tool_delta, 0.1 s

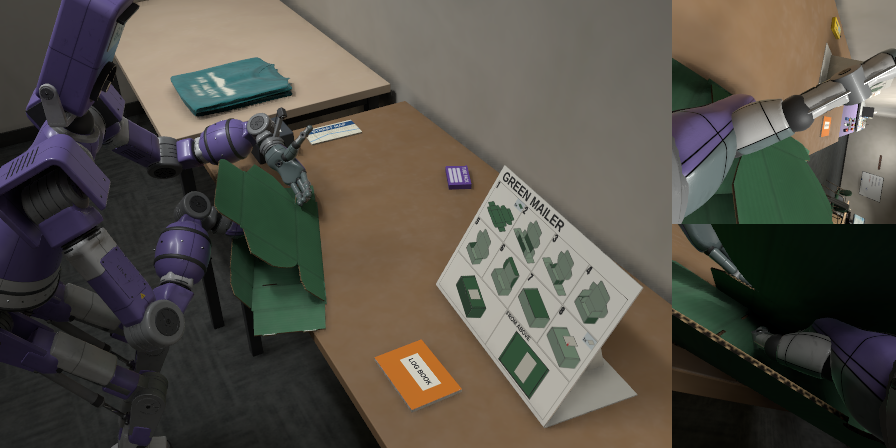R -224 1042 1410, 31 95 9, 94 -32 10, 23, tips 70 70 92, 21 106 124, 3 110 124, -13 107 122. L -176 920 1518, -5 -15 -99, -69 -71 14, 80, tips 123 -11 37, 22 -106 124, 4 -106 125, -10 -107 122. Base. Camera 1818, -4 57 82, 100 7 0

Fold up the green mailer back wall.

R499499505503500500499t500500500i500500500m499498501r500500500 L511501502504505496500t500500501i500500500m500500500r498500500 B500500500
